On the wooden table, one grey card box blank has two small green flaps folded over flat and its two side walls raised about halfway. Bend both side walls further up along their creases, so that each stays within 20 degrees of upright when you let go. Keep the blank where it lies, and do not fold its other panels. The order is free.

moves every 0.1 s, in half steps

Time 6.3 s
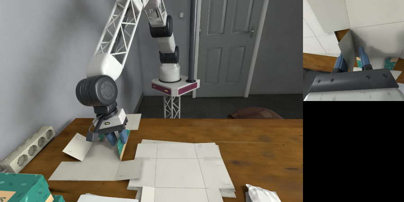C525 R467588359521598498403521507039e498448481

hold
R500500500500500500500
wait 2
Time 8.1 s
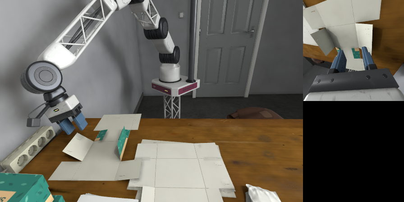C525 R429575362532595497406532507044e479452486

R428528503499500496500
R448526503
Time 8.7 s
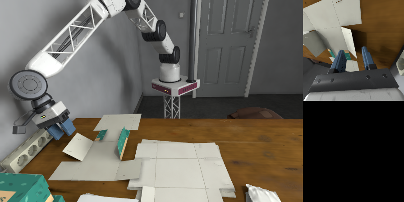C525 R419579363534594497406535507044e471459484

R500500500
hold
hold
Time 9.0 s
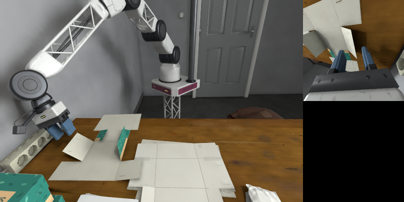C525 R419579363534594497406534507044e471459484

R503506500500500497500
R508514501
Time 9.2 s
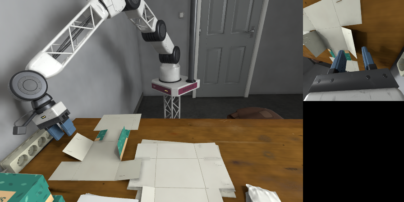C525 R419580363535594497407535507044e471459484

R516530498500500493500
R522540496500500490500
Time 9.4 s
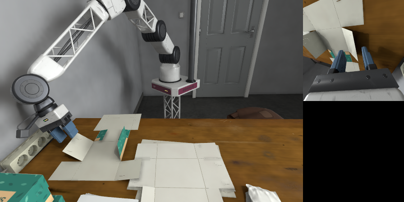C525 R421584362538592497408538507044e471460483

R523548498500500490500
R522544496499500491471
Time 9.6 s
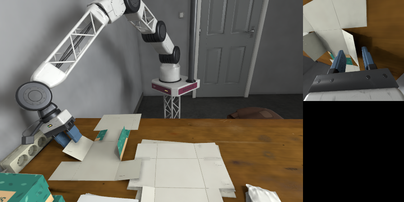C525 R424588362541591497409541507044e470463482

R516534498
R510520500
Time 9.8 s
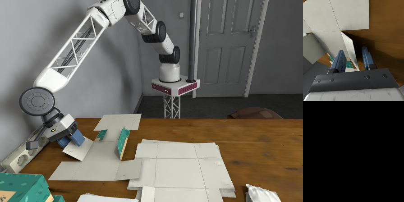C525 R425592362542590497410543507044e470465480

R506506501
R504500499500498507472
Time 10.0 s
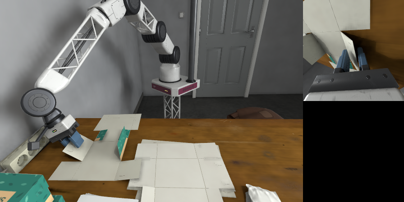C525 R426592362542591497410542507017e470465480

R506492498500498517500
R510490497502500526493
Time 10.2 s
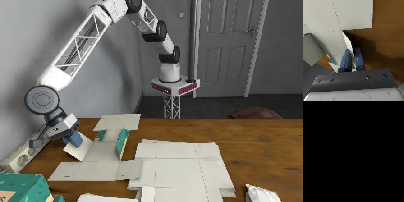C525 R427591362535594497407535506011e472463481

R515488497502502533500
R520488498502500538495
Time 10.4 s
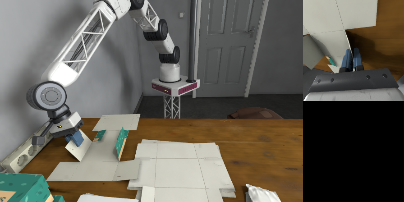C525 R428589362524597497403524507004e476459481

R528490497505500541500
R532494499505500541500
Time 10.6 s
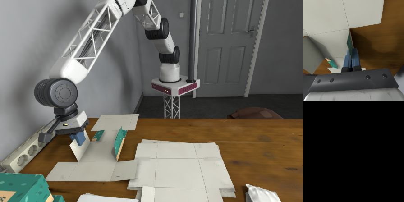C525 R431588361510600499401510507001e481455482

R533494498502500540500
R532496499501500539500
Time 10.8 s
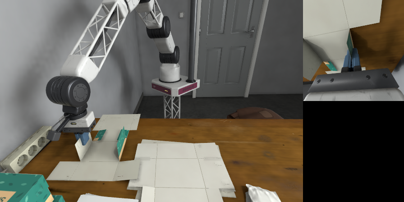C525 R435587361495600500400495507001e487452482

R523498498502500530500
R512498499502500523540
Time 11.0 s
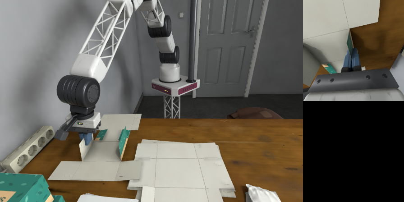C525 R437587361485599501401485507001e491451482

R506498498502500516540
R503500500500500510540
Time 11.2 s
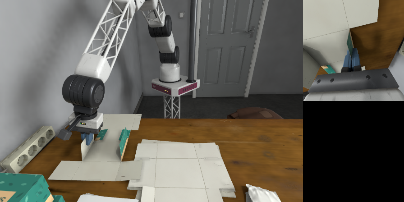C525 R437587361480598501402480507002e493450481

R500500500501500504540
R500500500501500502535
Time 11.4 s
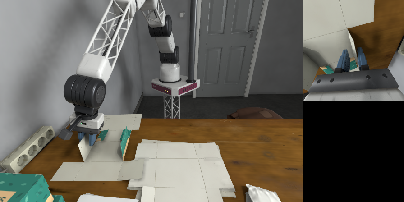C525 R437587361479598501402479507031e494450481

hold
hold
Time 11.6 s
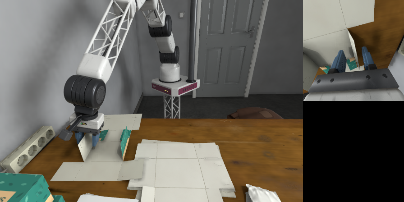C525 R437587361479598501402479507044e494450481

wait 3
R494488499
R490472500499500498500
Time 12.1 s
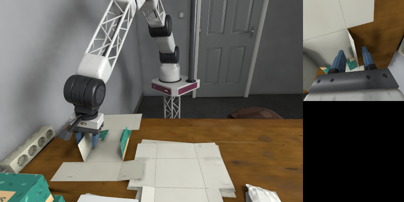C525 R437587361479598501402479507044e493450482

R491448501499500496500
R497430502500500493500
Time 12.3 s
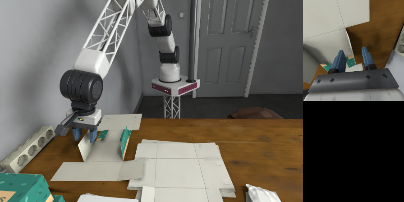C525 R436582361480598501402480507044e493448483

R500412503499500488500
R501406502498500484500
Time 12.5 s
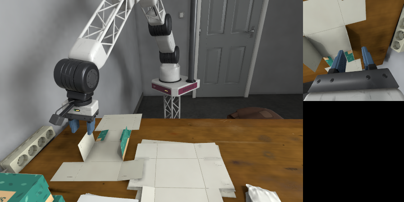C525 R436572361484599501402484507044e494444487

R504408499500500483500
R507420500500500483500
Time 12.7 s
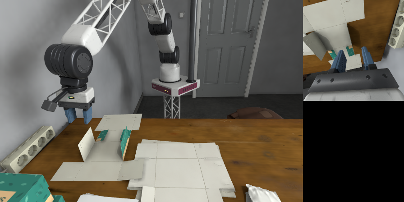C525 R436563361490600500401490507044e493440490

R507440500499500488500
R506464498500500493500
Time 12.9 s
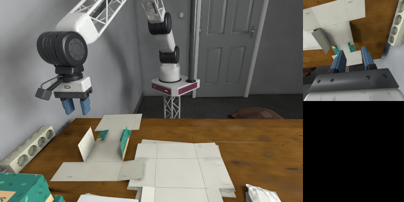C525 R437555361495600500400495507044e494438492

R504486499
hold
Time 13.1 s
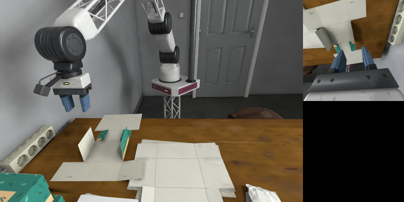C525 R438553361497600500400497507044e494437493

hold
hold
